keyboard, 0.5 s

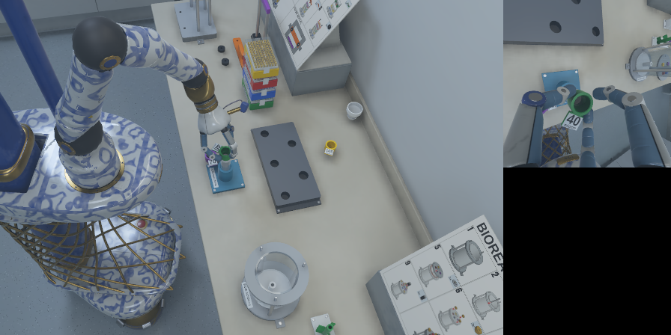R 0 1068 696, 37 85 -38, -35 -25 -90, 33, tips 0 -28 146, 16 9 144, -23 15 146. Base. Camera 2013, 5 85 52, 100 -6 0

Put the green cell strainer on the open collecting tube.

> f1 z28 thumb 0 -12 0 index 16 10 2 middle -11 6 0
